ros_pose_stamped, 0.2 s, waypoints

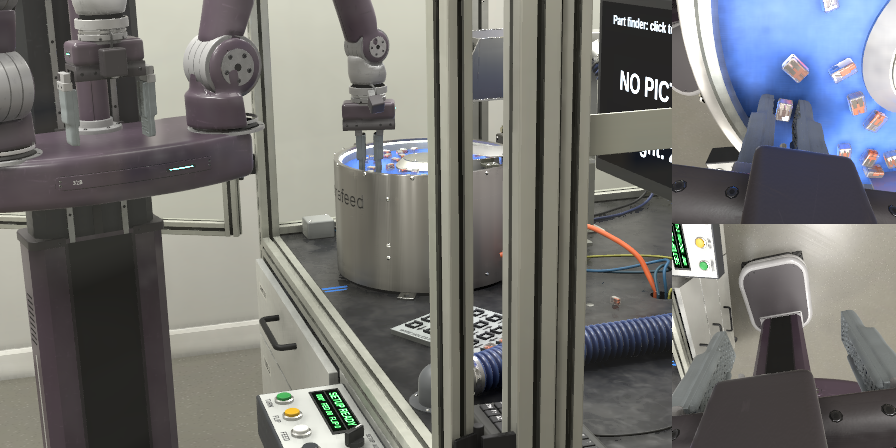R 336 -93 402, 0 0 -100, 0 -100 0, 94. L 38 481 220, 0 0 -100, 53 85 0, 19. Base. Camera 1789 -535 673, -85 46 -27, 48 88 -4
right_pose: {position: {x: 0.3362, y: -0.0927, z: 0.4023}, orientation: {x: 1.000, y: 0.000, z: 0.000, w: 0.001}}
right_gripper: {position: 0.0940}
left_pose: {position: {x: 0.0383, y: 0.4815, z: 0.2200}, orientation: {x: 0.274, y: 0.962, z: 0.000, w: 0.002}}
left_gripper: {position: 0.0189}
base: {forward: 0.0000, left: 0.0000, turn_left: 0.000}

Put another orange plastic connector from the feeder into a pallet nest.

right_pose: {position: {x: 0.3363, y: -0.0926, z: 0.4023}, orientation: {x: 1.000, y: 0.000, z: 0.000, w: 0.000}}
left_pose: {position: {x: 0.0386, y: 0.4815, z: 0.2202}, orientation: {x: 0.272, y: 0.962, z: 0.000, w: 0.002}}
